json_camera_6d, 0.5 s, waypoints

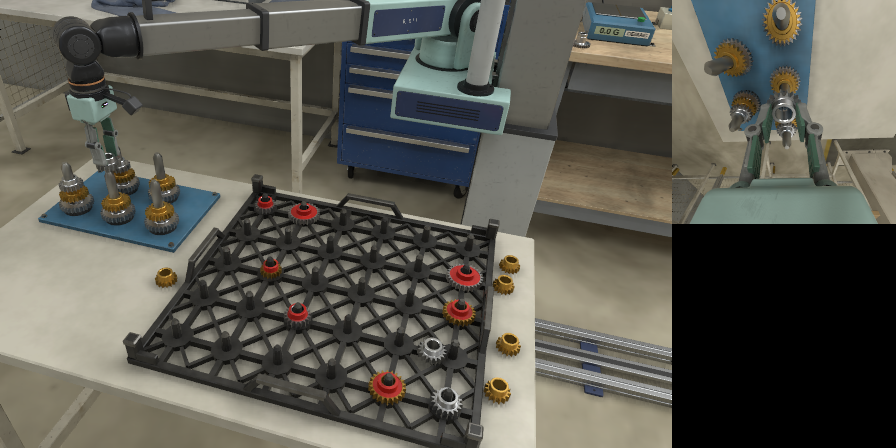R -467 -144 1099, -3 80 60, -28 57 -77, 30. Base. Camera 736, 4 -80 -60
{"arm": {"position": [-0.467, -0.144, 1.099], "rotation": [0.959, 0.192, -0.207, -0.281, 0.571, -0.771], "gripper": 0.030}, "base": [0.000, 0.000, 0.000]}

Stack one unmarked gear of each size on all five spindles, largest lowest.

{"arm": {"position": [-0.474, -0.113, 1.123], "rotation": [0.959, 0.198, -0.202, -0.280, 0.569, -0.773], "gripper": 0.016}, "base": [0.000, 0.000, 0.000]}
